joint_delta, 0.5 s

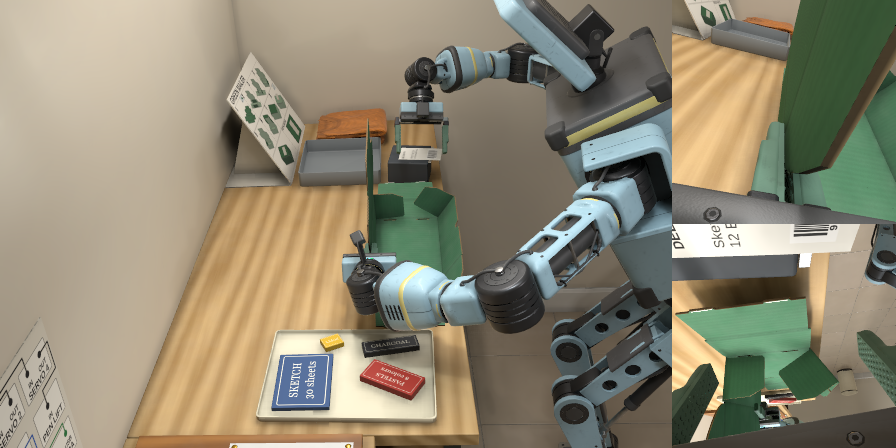R joints 112 61 -78 96 -59 77 -72, 510 -247 131, -8 63 -78, -97 -23 -8, 110. L joints 99 57 -88 85 -8 50 -105, 565 192 88, 16 -98 -15, -99 -16 1, 3. Torso joints 362. Base. Camera 266 1580 970, 23 -84 -50, -97 -22 -7

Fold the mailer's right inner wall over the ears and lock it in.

R465497496489494477471500 L423496569456591583414498 B500500500
